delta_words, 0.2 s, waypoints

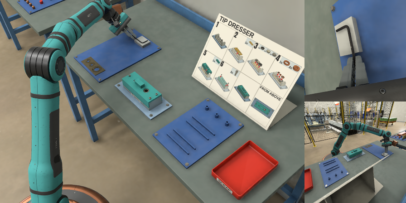R -169 988 1415, 61 79 -5, -68 50 -54, 4. Camera 1018, -5 72 69, 100 7 0

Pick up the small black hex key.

R up 5 tipaway 0 close 3
